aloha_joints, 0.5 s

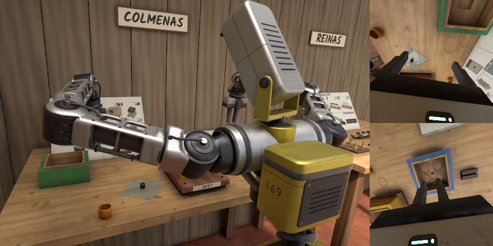R joints 113 39 -98 83 -79 92 44, 527 -209 1022, 16 0 -99, 0 -100 0, 24. L joints 128 69 -117 85 -68 96 -84, 440 408 1006, 4 -18 -98, 99 -15 7, 110. Torso joints 330. Base. Camera -406 457 1292, 88 -40 -25, -40 -92 4
[2.238, 1.203, -2.034, 1.478, -1.195, 1.673, -1.468, 1.00, 1.976, 0.675, -1.712, 1.444, -1.386, 1.606, 0.764, 0.22, 0.330, 0.000, 0.000, 0.000]

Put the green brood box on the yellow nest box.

[2.424, 1.144, -2.246, 1.463, -1.221, 1.708, -1.390, 1.00, 1.976, 0.676, -1.711, 1.444, -1.385, 1.606, 0.763, 0.22, 0.330, 0.000, 0.000, 0.000]
